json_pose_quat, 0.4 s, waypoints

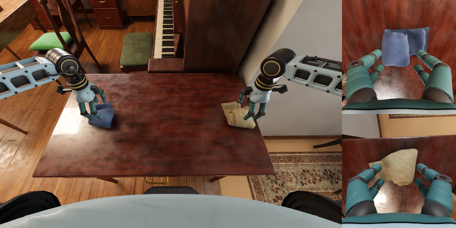R 455 -322 211, -5 -5 -100, -100 2 4, 70, tips 19 -43 131, 19 44 131, -19 44 131, -19 -43 131. L 458 309 210, -4 -2 -100, 100 4 -4, 70, tips 19 43 131, 19 -43 131, -19 -43 131, -19 43 131. Base. Head 0 58. Camera 123 0 704, 53 0 -85, 0 -100 0
{"right": {"position": [0.455, -0.322, 0.211], "rotation": [0.033, 0.699, -0.714, 0.001], "gripper": 0.070, "thumb": [0.019, -0.043, 0.131], "index": [0.019, 0.044, 0.131], "middle": [-0.019, 0.044, 0.131], "ring": [-0.019, -0.043, 0.131]}, "left": {"position": [0.458, 0.309, 0.210], "rotation": [0.008, -0.692, -0.722, 0.023], "gripper": 0.070, "thumb": [0.019, 0.043, 0.131], "index": [0.019, -0.043, 0.131], "middle": [-0.019, -0.043, 0.131], "ring": [-0.019, 0.043, 0.131]}, "base": [0.000, 0.000, 0.000], "head": [0.000, 1.013]}

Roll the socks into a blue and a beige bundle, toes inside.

{"right": {"position": [0.409, -0.318, 0.216], "rotation": [-0.136, 0.623, -0.752, 0.167], "gripper": 0.071, "middle": [-0.019, 0.043, 0.131], "ring": [-0.019, -0.044, 0.131]}, "left": {"position": [0.411, 0.306, 0.216], "rotation": [-0.159, -0.709, -0.671, -0.147], "ring": [-0.019, 0.044, 0.131]}}
